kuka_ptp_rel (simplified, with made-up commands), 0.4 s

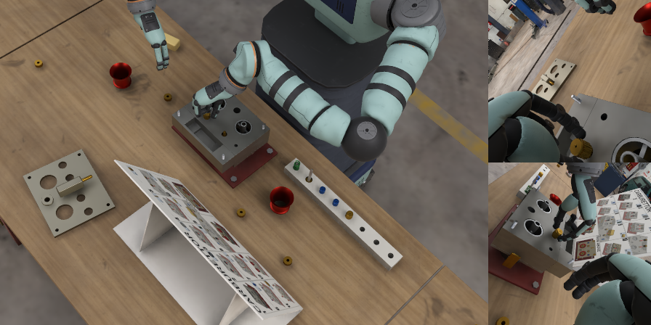R joints 58 67 -38 112 117 -79 5, 476 -173 966, -1 1 -100, 36 93 0, 54, tips 13 6 105, 18 73 105, 3 72 105. L joints 79 41 -67 115 73 -93 96, 478 4 918, 0 0 -100, -92 40 0, 6, tips 4 -26 104, 22 -52 106, 6 -38 58. Torso joints 219. Base. Camera 1048 630 2143, -38 -33 -86, -73 68 6

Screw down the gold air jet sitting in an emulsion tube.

R: GRIP(54.4)
L: PTP_REL {A1 -0.08, A2 -0.01, A3 -0.01, A4 -0.10, A5 -0.11, A6 0.12, A7 -0.12}
L: GRIP(0.0)
L: SET_thumb({thumb_x 5.4, thumb_y -10.3, thumb_z -1.9})
L: SET_index({index_x -2.7, index_y 9.6, index_z -1.9})
